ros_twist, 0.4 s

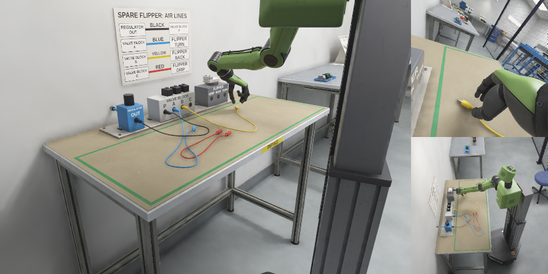R 365 -563 901, 2 -10 -99, -78 -63 5, 23, tips 15 27 125, 24 66 126, 6 65 125, -10 40 66. Base. Camera -42 713 1245, 38 -85 -37, -91 -41 -1

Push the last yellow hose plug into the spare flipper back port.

twist: {linear: {x: -0.008, y: -0.007, z: -0.010}, angular: {x: -0.01, y: -0.01, z: -0.01}}
gripper: {position: 0.023}
thumb: {thumb_x: 0.000, thumb_y: 0.000, thumb_z: 0.000}
index: {index_x: 0.000, index_y: 0.000, index_z: 0.000}
middle: {middle_x: 0.000, middle_y: 0.000, middle_z: 0.000}
ring: {ring_x: 0.000, ring_y: 0.000, ring_z: 0.000}
cmd_vel: {linear: {x: 0.000, y: 0.000}, angular: {z: 0.000}}
